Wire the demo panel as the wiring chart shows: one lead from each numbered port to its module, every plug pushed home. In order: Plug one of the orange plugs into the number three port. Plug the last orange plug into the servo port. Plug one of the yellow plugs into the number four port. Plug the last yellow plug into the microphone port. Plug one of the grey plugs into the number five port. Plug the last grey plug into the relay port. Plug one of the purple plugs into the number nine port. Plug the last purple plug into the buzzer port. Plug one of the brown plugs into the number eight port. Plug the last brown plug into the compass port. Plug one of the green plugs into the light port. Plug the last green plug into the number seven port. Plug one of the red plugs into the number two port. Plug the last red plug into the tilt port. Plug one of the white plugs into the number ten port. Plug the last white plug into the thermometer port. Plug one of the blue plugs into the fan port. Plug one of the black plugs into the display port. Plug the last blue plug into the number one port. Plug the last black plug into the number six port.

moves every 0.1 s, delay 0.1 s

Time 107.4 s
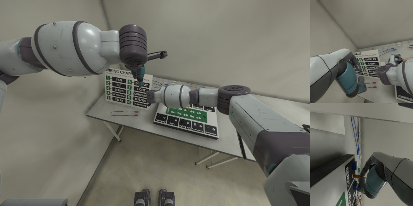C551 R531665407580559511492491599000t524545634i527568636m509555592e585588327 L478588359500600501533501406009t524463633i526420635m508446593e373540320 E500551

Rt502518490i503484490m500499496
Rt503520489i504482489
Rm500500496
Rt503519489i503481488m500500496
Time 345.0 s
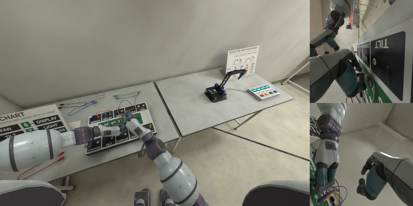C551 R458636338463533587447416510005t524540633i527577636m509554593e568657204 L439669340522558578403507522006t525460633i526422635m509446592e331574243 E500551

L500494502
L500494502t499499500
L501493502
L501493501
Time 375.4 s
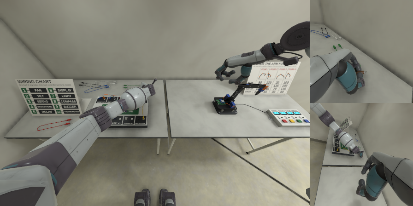C551 R589587358500600500418500558009t524537633i526579636m509554593e668544248 L484683452532574558587500451000t524449632i526423634m508444578e426614316 E500551

L500503499499500500500
Lt501496499i501504499
Lt500495498i501505498
Li501506498
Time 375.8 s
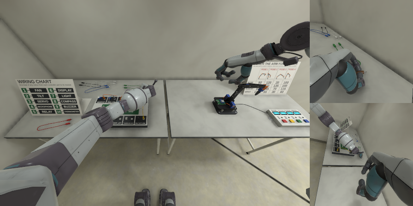C551 R589587358500600500418500558009t524537633i526579636m509554593e668544248 L485684452532575558587500451000t525449631i527423634m508444578e427614317 E500551

Lt500500499i501504498m500501503
Lt499508501i500501500m500502509
Lt499513503i499498501m500501508
Lt499513503m500501510
Lt498512502i499497501m500500507
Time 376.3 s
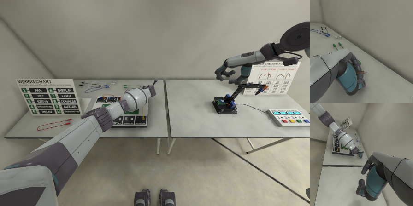C551 R589587358500600500418500558009t524537633i526579636m509554593e668544248 L484684452532575558587500451000t525454632i527423634m508446586e427614317 E500551

Lt498509501i499497501m500500503
Lt498507501m500499502
Lt498505502
Lt499501501i500502500m500500501
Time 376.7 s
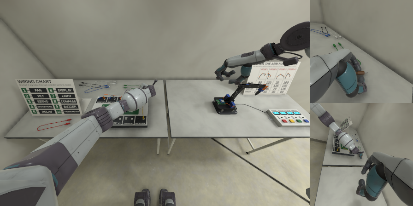C551 R589587358500600500418500558009t524537633i526579636m509554593e668544248 L484684452532575558587500451010t525464632i526421635m508446592e427614317 E500551

L500502499t500495499i501506498m500500497
L498497496t500491497i502509496m500501496
L495490493t500491497i502508497m500500496
L492484491t499502502i499495502m500500503
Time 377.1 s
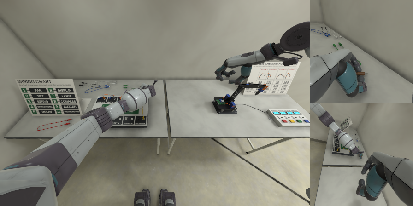C551 R589587358500600500418500558009t524537633i526579636m509554593e668544248 L484684451532575558587500451004t525461632i527426633m508446590e426614316 E500551

L491483490
L493485490
L494487493
L496492496
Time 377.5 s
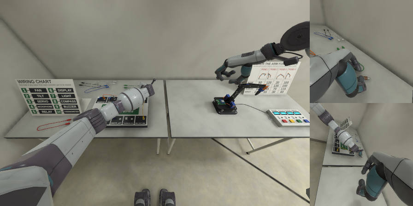C551 R589587358500600500418500558009t524537633i526579636m509554593e668544248 L481677447532575558587500452008t524462633i526422635m508446593e418615314 E500551

L498497498
hold
hold
L500500500
hold
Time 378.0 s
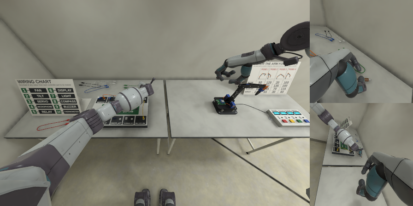C551 R589587358500600500418500558009t524537633i526579636m509554593e668544248 L480675446532575558587500451008t524462633i526421635m508446593e415614313 E500551

hold
hold
L500500500
L500499500e498497502
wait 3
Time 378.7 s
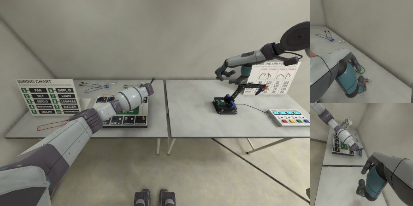C551 R589587358500600500418500558009t524537633i526579636m509554593e668544248 L480674446532575558587500451008t524462633i526421635m508446593e415614314 E500551

hold
L499485499500503500500
L498473498500507500500
L494481495501511500500
L493504491500513500500e472495491
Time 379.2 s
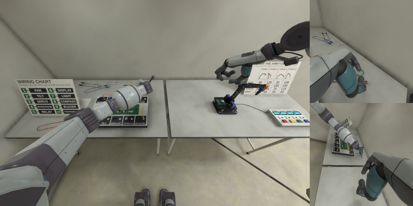C551 R589587358500600500418500558009t524537633i526579636m509554593e668544247 L480667445536575556584500446008t524462634i526421635m508446593e410612313 E500551

L492521489500511499500e479501490
L494521493500507499500e488503491
L497517494e496505494
L499508497
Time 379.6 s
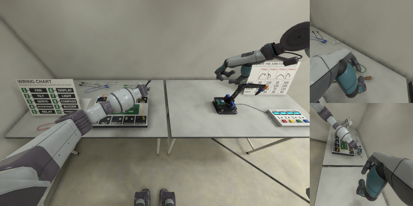C551 R589587358500600500418500558009t524537633i526579636m509554593e668544248 L478675441543575551577500436008t524462634i526421635m508446593e403612310 E500551

hold
hold
hold
hold
hold
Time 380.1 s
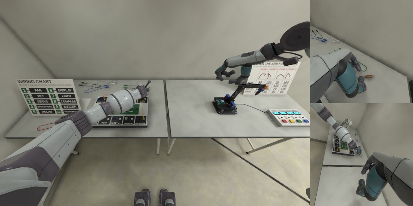C551 R589587358500600500418500558009t524537633i526579636m509554593e668544248 L477676441543574551577500436008t524462634i526421635m508446593e402613309 E500551

L507503511500499500500
L513506521500497500500
L515508523500497500500
L511510519
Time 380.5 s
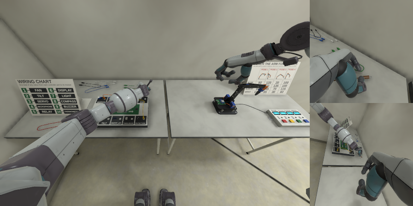C551 R589587358500600500418500558009t524537633i526579636m509554593e668544248 L481677446542574552578500437008t524462634i526421635m508446593e408613312 E500551

L506511511501498501500e519500507
L502511503
L502509496500499500500
L506505494
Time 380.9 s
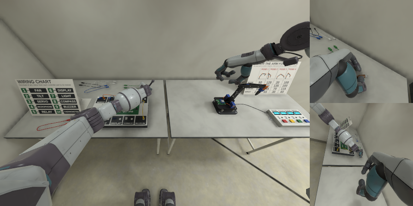C551 R589587358500600500418500558009t524537633i526579636m509554593e668544248 L483682450541574553579500439008t524462634i526421635m508446593e416613314 E500551

L509501493
L509501493
L506501495
hold
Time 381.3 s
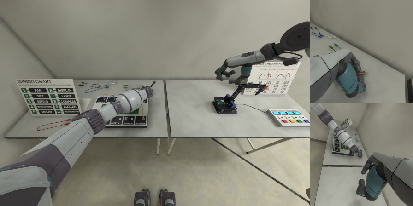C551 R589587358500600500418500558009t524537633i526579636m509554593e668544248 L486682447541574553579500439008t524462634i526421635m508446593e417615313 E500551

L500500500
hold
L500500500
hold
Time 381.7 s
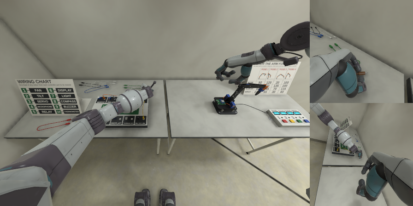C551 R589587358500600500418500558009t524537633i526579636m509554593e668544248 L486682447541574553579500439008t524462634i526421635m508446593e417615313 E500551

hold
L499503502500498500500
L498505505500496500500
L498507506500496500500
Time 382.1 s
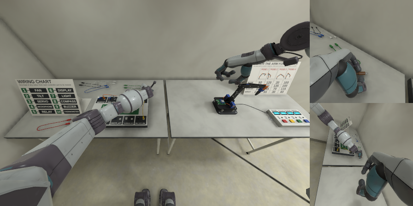C551 R589587358500600500418500558009t524537633i526579636m509554593e668544248 L486683447540574553580500440008t524462634i526421635m508446593e418615313 E500551

L498506506
L499505503
L499505502t499501500
hold
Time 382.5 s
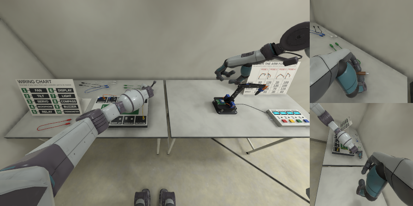C551 R589587358500600500418500558009t524537633i526579636m509554593e668544248 L485684449539574555582500442008t525462633i526421635m508446593e421615314 E500551

Lt498501501
Li500499501
hold
Lt497501501
Li499499501
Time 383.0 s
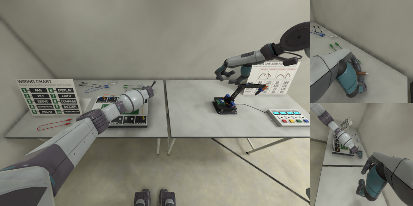C551 R589587358500600500418500558009t524537633i526579636m509554593e668544248 L485684449539574555582500442008t525463633i526421635m508446593e421615315 E500551

hold
Li499498501
L499504501t497501502
L499501501500502501500
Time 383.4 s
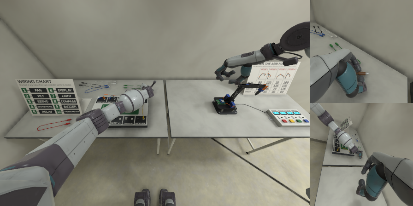C551 R589587358500600500418500558009t524537633i526579636m509554593e668544248 L486684450539574555582500442009t525463633i526421635m508446593e421615315 E500551

L498498502500505501500
L497498505500508500500t497501501e488493502
L497500506500508500500i500501499e490492503
L498503504501505500500e496496501
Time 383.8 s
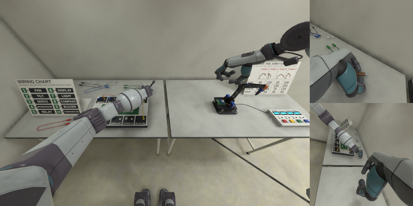C551 R589587358500600500418500558009t524537633i526579636m509554593e668544247 L485683450542575551577500437010t522464634i526419636m508446593e419614314 E500551

L500506500t500500499
L499506499500501500500t501500499
L500506500
hold
